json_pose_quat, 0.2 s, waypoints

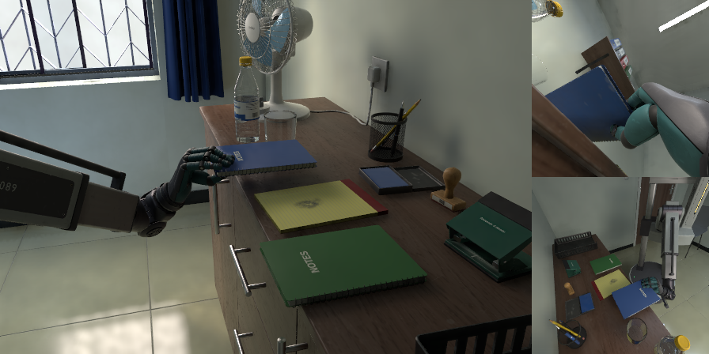R 640 -93 46, 37 -92 11, -5 10 99, 7, tips 15 35 122, 21 56 121, 4 57 123, -13 58 120, -28 60 108. Camera -78 -599 404, 79 46 -41, 50 -87 -1
{"arm": {"position": [0.640, -0.093, 0.046], "rotation": [0.730, 0.657, 0.121, 0.144], "gripper": 0.007, "thumb": [0.015, 0.035, 0.122], "index": [0.021, 0.056, 0.121], "middle": [0.004, 0.057, 0.123], "ring": [-0.013, 0.058, 0.120], "little": [-0.028, 0.060, 0.108]}}

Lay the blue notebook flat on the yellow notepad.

{"arm": {"position": [0.609, -0.124, 0.046], "rotation": [0.731, 0.653, 0.125, 0.153], "gripper": 0.000, "thumb": [0.020, 0.071, 0.101], "index": [0.020, 0.038, 0.114], "middle": [0.005, 0.047, 0.118], "ring": [-0.012, 0.052, 0.118], "little": [-0.028, 0.059, 0.107]}}
